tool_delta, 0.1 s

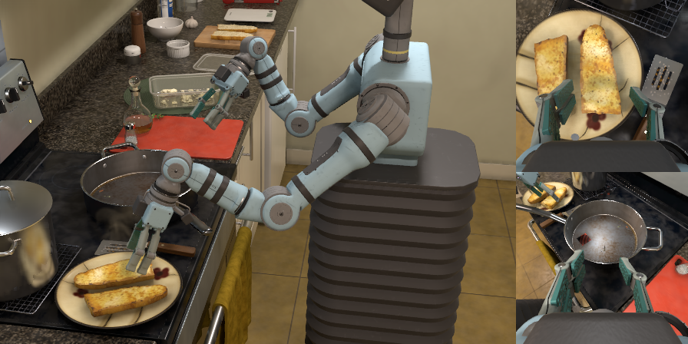R -144 838 1840, -57 65 -50, -67 -2 74, 58. L -273 965 1379, -43 89 -17, -25 6 97, 90. Camera 1025, 0 48 88, 100 0 0

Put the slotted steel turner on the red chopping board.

R500500500 L499519473500497515480
